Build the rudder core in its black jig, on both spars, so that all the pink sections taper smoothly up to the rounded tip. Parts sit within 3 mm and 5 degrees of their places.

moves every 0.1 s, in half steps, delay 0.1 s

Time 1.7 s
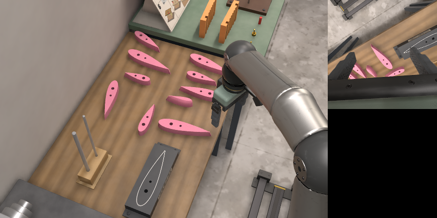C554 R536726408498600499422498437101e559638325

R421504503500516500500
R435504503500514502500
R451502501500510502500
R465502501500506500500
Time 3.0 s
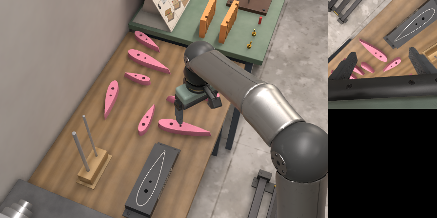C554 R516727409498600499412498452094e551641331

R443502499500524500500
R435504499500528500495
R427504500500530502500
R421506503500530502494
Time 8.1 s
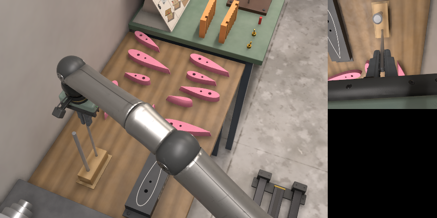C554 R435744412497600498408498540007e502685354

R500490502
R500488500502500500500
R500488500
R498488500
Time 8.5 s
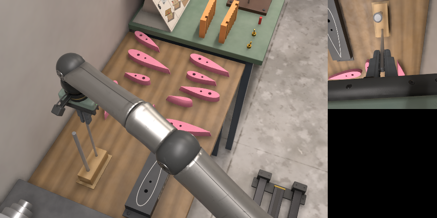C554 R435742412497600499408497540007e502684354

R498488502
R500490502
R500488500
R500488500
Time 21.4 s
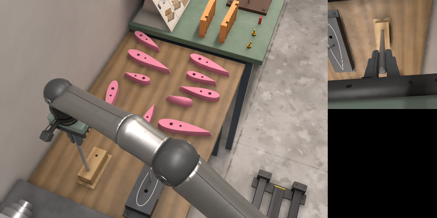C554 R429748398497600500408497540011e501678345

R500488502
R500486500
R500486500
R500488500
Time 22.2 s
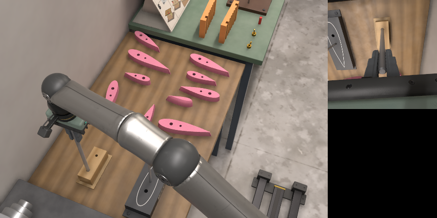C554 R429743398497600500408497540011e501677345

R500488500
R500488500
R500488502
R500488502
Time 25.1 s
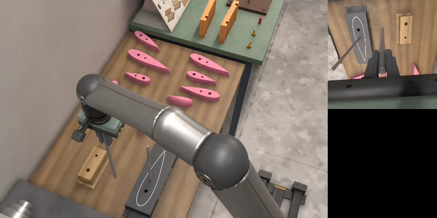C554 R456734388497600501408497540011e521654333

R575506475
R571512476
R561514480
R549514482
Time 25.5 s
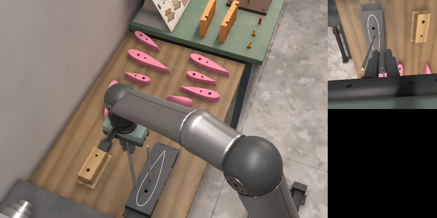C554 R473737382497600501408497540011e535644325

R534510487
R523506491
R509504496
hold
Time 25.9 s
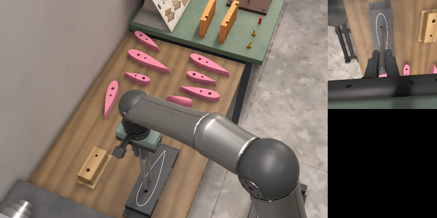C554 R478738380497600501408497540011e538643324

hold
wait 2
R502502500
R502504498
R502506498
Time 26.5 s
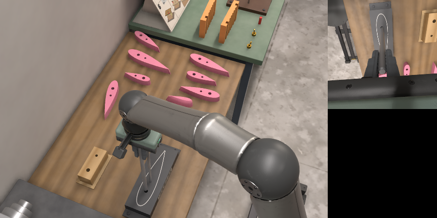C554 R479739380498600501408497540011e538643324

R500508498
R500508498
R500510500
R500512500
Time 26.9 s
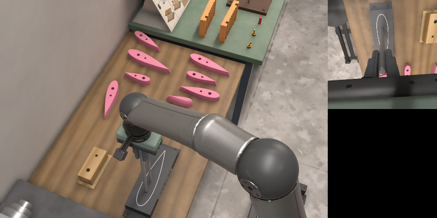C554 R479741380497600501408497540011e537643324

R500512500
R500510500
R500510500
R500510500
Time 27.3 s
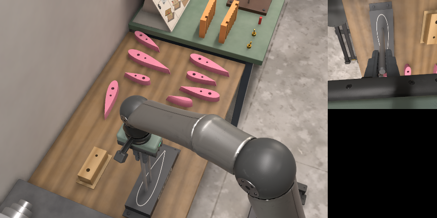C554 R479743380498600501408497540011e537643324

R500510500
R500510500
R500510500
R500510500
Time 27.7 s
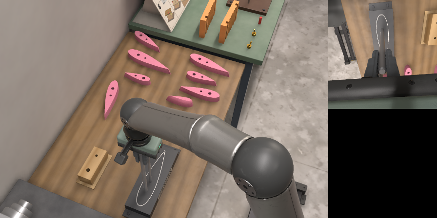C554 R479745380498600501408497540011e536644325

R498512500
R498512500
R500510500
R500508500
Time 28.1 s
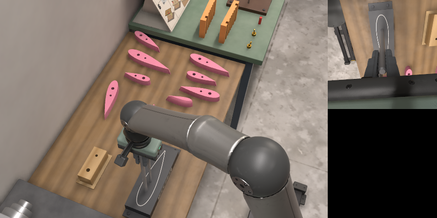C554 R478748380498600501408498540011e535644326

R500510500
R500500500
hold
hold
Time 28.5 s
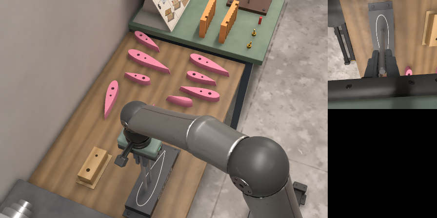C554 R478748380498600501408497540011e535644326

hold
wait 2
R500500500500500500515
R500500500500500500509
hold
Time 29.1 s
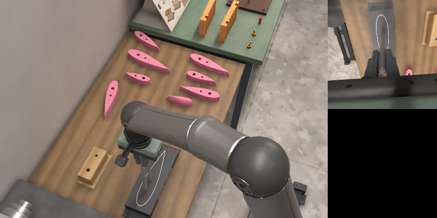C554 R478748380498600501408497540026e535644325

hold
R500500500500500500530
hold
hold
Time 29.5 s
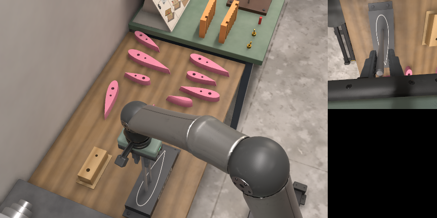C554 R478748380498600501408497540041e535644326

hold
hold
hold
hold
R500488500500500500506
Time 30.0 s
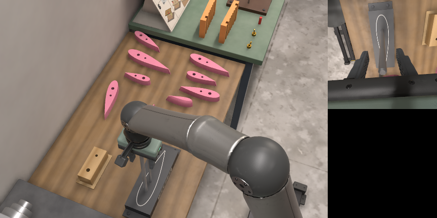C554 R478748380498600501408497540050e535644326

R500474500500500500515
R500456502
R501446504500500500504
R501446506
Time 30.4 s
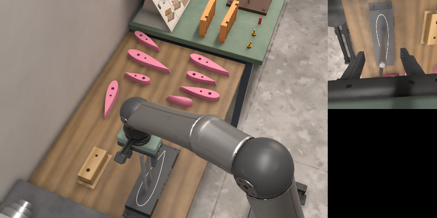C554 R478741380497600501408497540069e538643324

R500452508
R498464509
R499476506
R501488504
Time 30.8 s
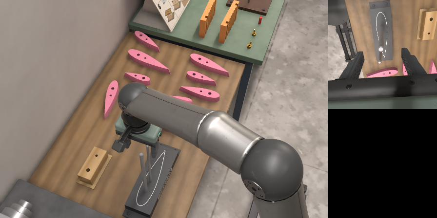C554 R478731382497600501408497540069e539642323

hold
hold
hold
B500497500
B500490500
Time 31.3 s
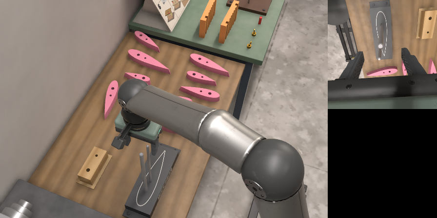C554 R479730382498600501408497540069e540642323

B500480500
B500468500
B500458500
B500451500
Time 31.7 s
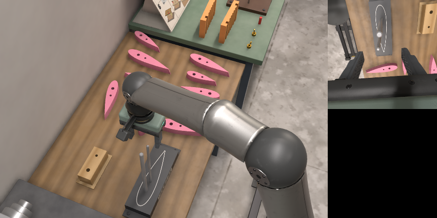C554 R483730392498600501408497540069e545642335

B500445500
B500440500
B500436500
B500435500
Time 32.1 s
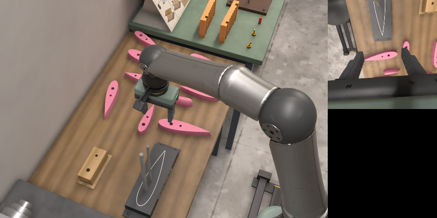C554 R491730412498600501408497540069e552642353

B500436500
B500439500
B500443500
B500449500
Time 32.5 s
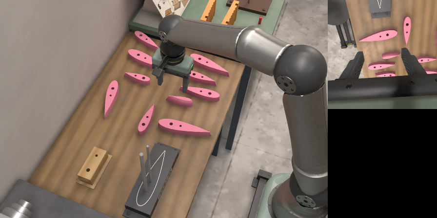C554 R503731442497600501408497540069e565642386

B501457500
B501466500
B499476500
B499486500
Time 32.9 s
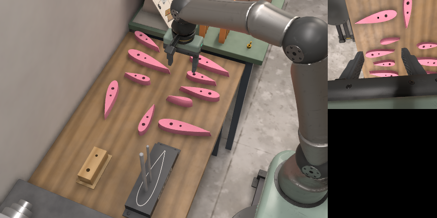C554 R510731459498600501408497540069e571642400

hold
hold
hold
R500500500
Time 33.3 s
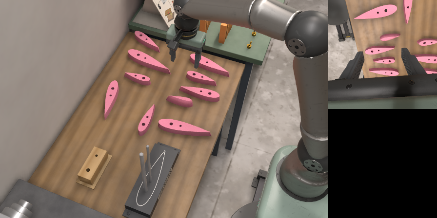C554 R511730460497600501408497540069e572642401

hold
hold
R501500504498504500504
R499500506495510503500
R498502511493516504500
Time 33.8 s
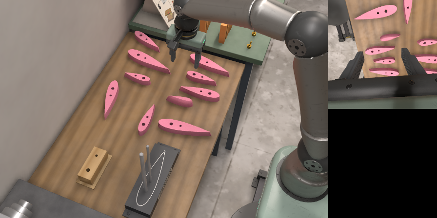C554 R511731461497600500409497542073e571642402

R497504515491520504500
R494506520487524507500
R492506522487528509500
R490508522487528509500
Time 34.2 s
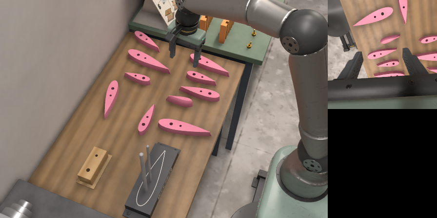C554 R509731464492599493418498557073e569644406

R488510523488528511504
R487514527490528510500
R487516529490528510500
R485518529490528512500
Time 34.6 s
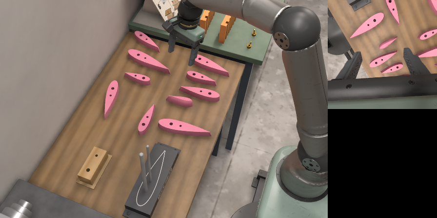C554 R506734470483598487432498574077e566647412

R486520531492528512500
R484522534492528512500
R480526534492528512500
R479526537494528511500
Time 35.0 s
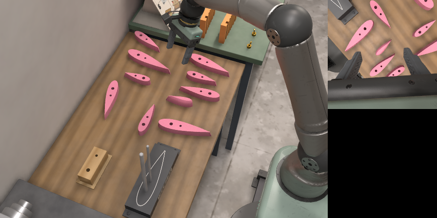C554 R502738477471594485450498587077e564650418

R479526537494528513500
R479528537494528513500
R479530539496530513504
R478532541496530513500
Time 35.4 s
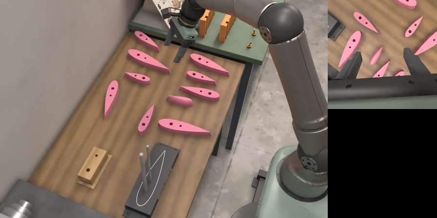C554 R498744484461591488468499595077e562653422

R478532545496528513497
R477536547498528513500
R474538546500530512500
R474540546501530514500
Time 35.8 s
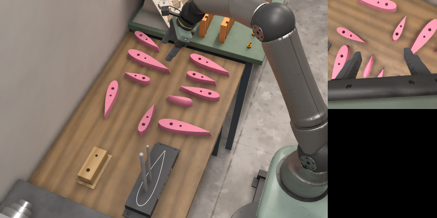C554 R491752496449586497493499600078e559659430

R475542548501530514500
R473544550500530512500
R471544551502530512504
R474544552504530511500
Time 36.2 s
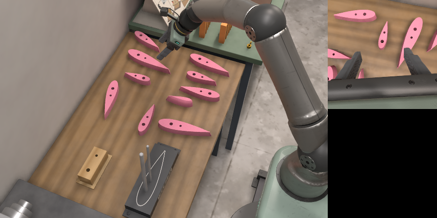C554 R485762507442581510516500599079e556666436

R474544552504530511497
R472552552504528511500
R470558553504528509500
R469564551504526507500
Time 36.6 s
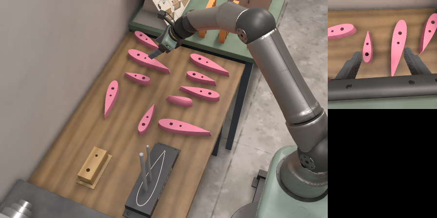C554 R479773520439575525538500593079e552676443

R468566547505524507500
R473560540505520507500
R480548533503516505500
R485532525503512504500
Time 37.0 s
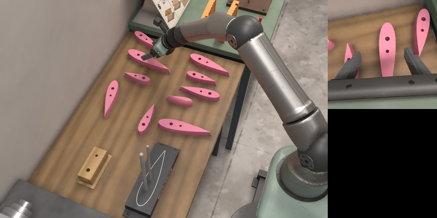C554 R473786530441572537553500585079e549689450

R487520517502506502500
R494510509
R498502502500502500500
hold
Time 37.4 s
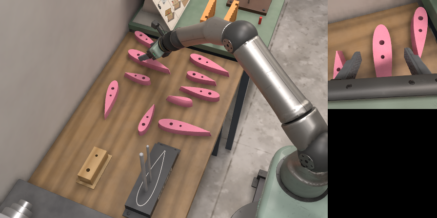C554 R471790533442571540557500582079e548692451

hold
R496510503500500500503
R491520504500500500493
R489532506
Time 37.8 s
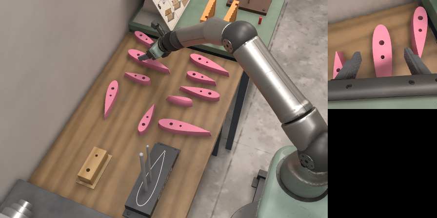C554 R471791533442571541557500582082e548693452

R489538506500500500493
R493540504
R496538501
R500526500
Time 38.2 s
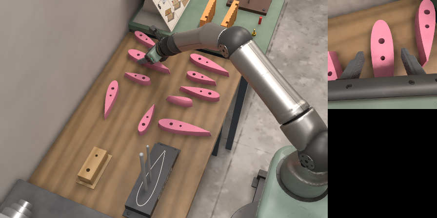C554 R468800534442571541557500582068e546701454

R500518500
R500508500
R500504500500500500503
hold
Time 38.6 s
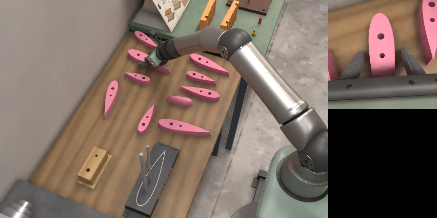C554 R468803534442571541557500582068e546703455

R500500500500500500495
hold
hold
R500500500500500500460
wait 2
R500500500500500500460
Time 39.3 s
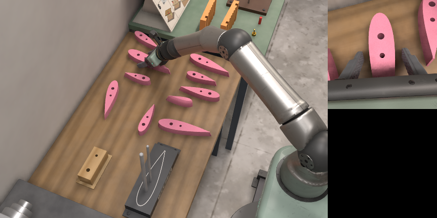C554 R468803534442571541557500582066e546703455

R500500500500500500490
R500500500500500500490
R500500500500500500490
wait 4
R500484500
R500466500
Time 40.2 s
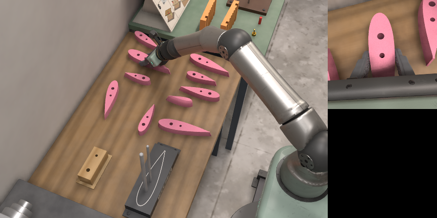C554 R468803534442571541557500582044e546703455

R502448498
R501438494500498500500
R500424482500494500500
R504420469500490500500
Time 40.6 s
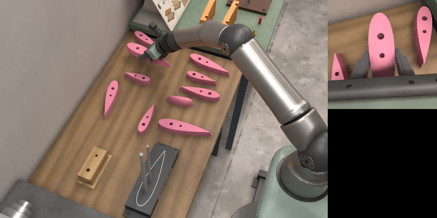C554 R468791533442571540556500583044e546696452

R505424452502482502500
R503434440503474504500
R503440432501470504500
R502448428498468502500
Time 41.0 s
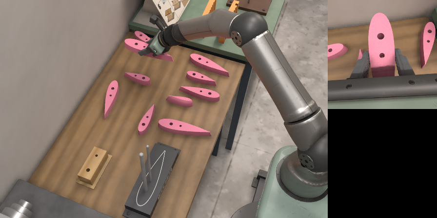C554 R469773519434569530540499591044e554677445

R504454428500468502500
R504456428501468504500
R504458426499466504500
R501460422499466504500
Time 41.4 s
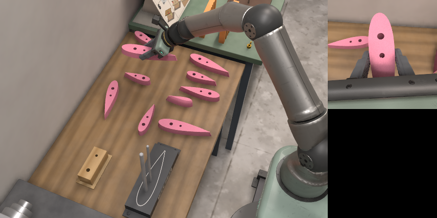C554 R470763503427567513517500599044e559668440

R501460422501468504500
R501456424498468502500
R500456427498466502500
R500456429498466502500
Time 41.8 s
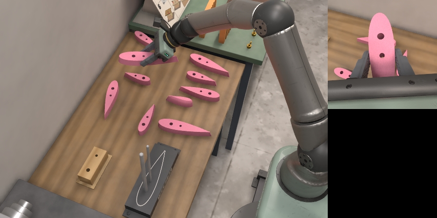C554 R471753485424565495492500600044e563661435

R500456429498468502500
R500460427498468502500
R498462427499468504500
R498460427499468504500
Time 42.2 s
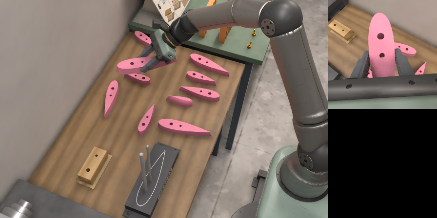C554 R471745471426564478471500596044e565657431

R499460425498468502500
R501462424498468502500
R501464422496468503500
R500466418496468503500
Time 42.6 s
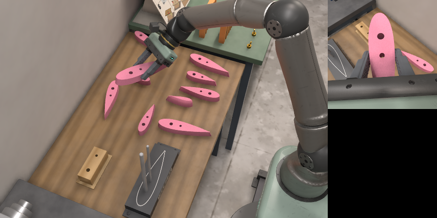C554 R471735451433561458447500584044e567653425

R501468414498468502500
R501468412498468502500
R498476409496470501500
R498484409496472501500
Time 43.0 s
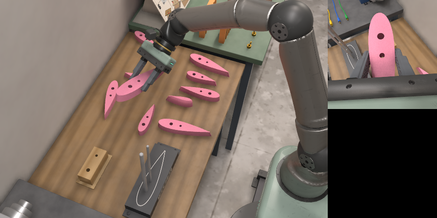C554 R472729431444560442428500569044e567650420

R496486407496474503500
R497488411496478503500
R496492409496480503500
R495494411498482502500
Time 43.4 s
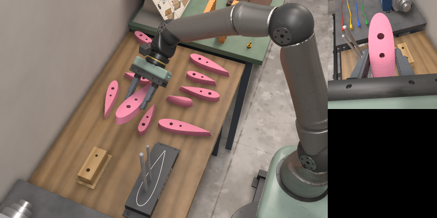C554 R471726411455557432417500555044e566648415

R495498422498486500500
R496500438498490500500
R497500456498494500500
R498500470498496500500
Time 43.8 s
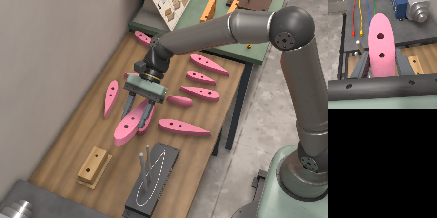C554 R471726396460556427412500548044e565647411

R499500486
hold
hold
R505500497
R513500491
